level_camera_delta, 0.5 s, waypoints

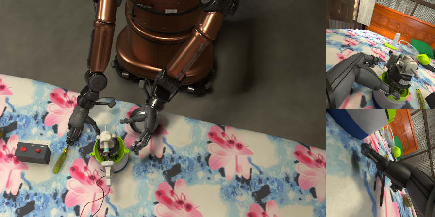R -303 1277 546, -29 94 -20, -34 -29 -89, 38, tips 90 38 56, 18 90 104, 4 87 106, -8 32 49. L -106 1131 479, -87 35 -35, -38 1 93, 81, tips 13 11 103, 18 -89 104, 3 -90 105, -11 -90 102. Camera 1273, 1 89 45, 100 -1 0

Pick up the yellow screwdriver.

R517505534501505499502t500500500i499502499m501505498r500500500 L481502492500500500500t500500500i500500500m500499500r500500500
